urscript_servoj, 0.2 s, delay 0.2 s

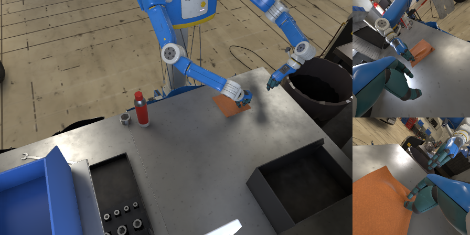R joints 53 12 -38 49 77 -66 -66, 623 46 17, 1 6 -100, 1 100 6, 2, tips 15 35 123, 16 61 125, 6 44 67. L joints 46 44 -36 67 93 -76 -68, 625 219 84, 0 0 -100, -13 99 0, 24, tips 15 -20 125, 15 -74 125, 6 -44 74. Torso joints 721. Base. Camera 1188 -585 999, -53 24 -82, 41 91 -1
servoj([0.9181, 0.2026, -0.6685, 0.8585, 1.3478, -1.1498, -1.1476]) # right
rq_move(249) # right
set_thumb([0.015, 0.035, 0.123]) # right
set_index([0.016, 0.061, 0.125]) # right
set_middle([0.006, 0.044, 0.067]) # right
servoj([0.7999, 0.7717, -0.6215, 1.1716, 1.6194, -1.3250, -1.1813]) # left
rq_move(191) # left
set_thumb([0.015, -0.020, 0.125]) # left
set_index([0.015, -0.074, 0.125]) # left
set_middle([0.006, -0.044, 0.074]) # left
set_torso([0.721])
set_base([0.000, 0.000, 0.0000])

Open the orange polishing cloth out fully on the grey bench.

servoj([0.9143, 0.2069, -0.6677, 0.8630, 1.3483, -1.1512, -1.1492]) # right
rq_move(255) # right
set_thumb([0.016, 0.041, 0.121]) # right
set_index([0.016, 0.054, 0.123]) # right
set_middle([0.006, 0.044, 0.070]) # right
rq_move(190) # left
set_thumb([0.015, -0.019, 0.125]) # left
